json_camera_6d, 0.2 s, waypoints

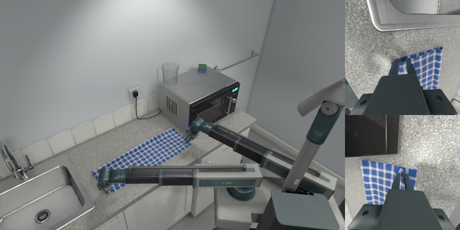R 102 183 1651, -24 53 81, 57 75 -33, 12. L -386 428 1341, -23 54 81, -57 -75 33, 20. Camera 2107, 0 -78 -62
{"right": {"position": [0.102, 0.183, 1.651], "rotation": [0.786, -0.388, 0.481, 0.572, 0.752, -0.327], "gripper": 0.012}, "left": {"position": [-0.386, 0.428, 1.341], "rotation": [-0.787, 0.385, -0.482, -0.571, -0.752, 0.331], "gripper": 0.020}}

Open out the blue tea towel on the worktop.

{"right": {"position": [0.103, 0.184, 1.650], "rotation": [0.786, -0.388, 0.481, 0.572, 0.752, -0.328], "gripper": 0.036}, "left": {"position": [-0.386, 0.429, 1.341], "rotation": [-0.787, 0.384, -0.483, -0.570, -0.751, 0.332], "gripper": 0.036}}
